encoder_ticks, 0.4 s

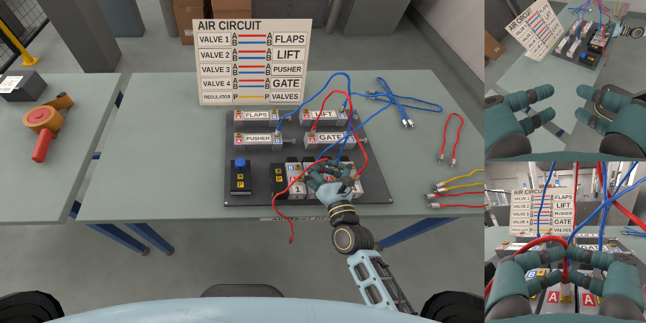R joints -30 14 -6 110 38 9 63, 470 -227 937, 99 10 -6, 10 -99 -2, 0, tips 19 -7 108, 19 8 108, -19 10 107, -19 -11 108. L joints 60 120 -52 114 149 -67 20, 381 383 1241, 45 -60 -66, -86 -50 -13, 26, tips 19 21 109, 19 -21 109, -19 -21 109, -19 21 109. Torso joints 793. Base. Head 0 57. Camera 120 2 1480, 54 0 -84, 0 -100 0
1710,2208,1980,3299,2482,2153,2762,0,19,-7,108,19,8,108,-19,10,107,-19,-11,108,2727,3409,1462,3344,3740,1291,2270,26,19,21,109,19,-21,109,-19,-21,109,-19,21,109,793,0,0,2048,2048,2698

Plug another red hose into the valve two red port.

1709,2214,1974,3290,2482,2166,2766,0,19,4,99,19,-8,93,-19,-6,94,-19,6,93,2726,3408,1463,3343,3739,1291,2271,26,19,21,109,19,-22,109,-19,-22,109,-19,22,109,793,0,0,2048,2047,2697
